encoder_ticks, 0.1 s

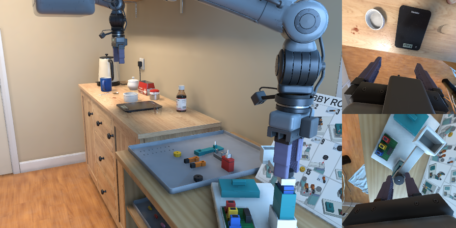R joints 38 72 -54 41 -70 1 126, 328 -743 167, -1 -1 -100, 95 31 -1, 34. L joints 5 91 -21 118 -75 -6 117, 319 473 283, 0 0 -100, 0 -100 0, 94. Torso joints 742. Base. Camera -132 -1178 441, 40 88 -26, 91 -42 0
2477,2863,1435,2514,1254,2055,3484,34,2105,3087,1809,3395,1192,1976,3382,94,742,0,0,2048

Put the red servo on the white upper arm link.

2464,2904,1451,2592,1237,2052,3496,34,2105,3089,1809,3395,1192,1977,3381,94,742,0,0,2048
